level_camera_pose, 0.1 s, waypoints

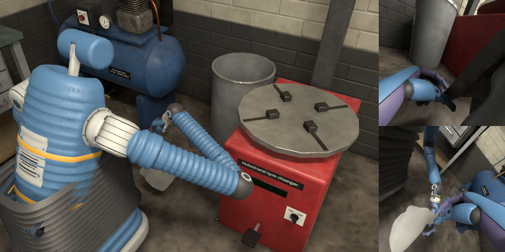R -170 1145 1327, 0 100 0, -82 0 57, 0, tips 16 45 143, 24 60 141, 9 57 142, -9 36 58. L -179 1351 1377, 66 47 -59, -67 0 -75, 36, tips 14 -16 144, 24 -67 142, 6 -67 142, -9 -32 71. Camera 1584, -1 62 78, 100 1 0
R458786582500600500418500557000t500500500i500500500m500500500r500500500 L455838594566547441433500425036t500500500i500500500m500500500r500500500

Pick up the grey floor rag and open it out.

Rt504541486i497485494m497479489 L455838594565547441433500426032t500496500i500503500m500503500
